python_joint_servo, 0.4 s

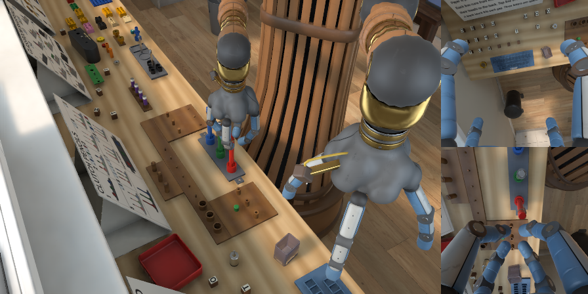R joints -36 8 10 96 -2 -103 -73, 542 -4 185, 0 0 -100, -16 99 0, 25, tips 0 -22 179, 23 0 179, 0 22 178, -23 0 178. L joints 7 51 3 62 -2 -113 80, 848 359 440, 0 0 -100, 0 -100 0, 195, tips 0 110 179, 110 0 179, 0 -110 179, -110 0 179. Torso joints 593. Camera 1302 361 1020, -61 -33 -72, -45 89 -2
right.servo_j([-0.630, 0.140, 0.172, 1.668, -0.028, -1.802, -1.274])
right.gripper.move(0.025)
right.move_thumb(0.000, -0.022, 0.179)
right.move_index(0.023, 0.000, 0.179)
right.move_middle(0.000, 0.022, 0.178)
right.move_ring(-0.023, 0.000, 0.178)
left.servo_j([0.128, 0.898, 0.049, 1.074, -0.043, -1.968, 1.396])
left.gripper.move(0.195)
left.move_thumb(0.000, 0.110, 0.179)
left.move_index(0.110, 0.000, 0.179)
left.move_middle(0.000, -0.110, 0.179)
left.move_ring(-0.110, 0.000, 0.179)
torso.move(0.593)

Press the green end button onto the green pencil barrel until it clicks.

right.servo_j([-0.605, 0.313, 0.166, 1.299, -0.054, -1.608, -1.260])
right.move_thumb(0.000, -0.022, 0.178)
left.servo_j([0.128, 0.897, 0.049, 1.078, -0.043, -1.971, 1.396])
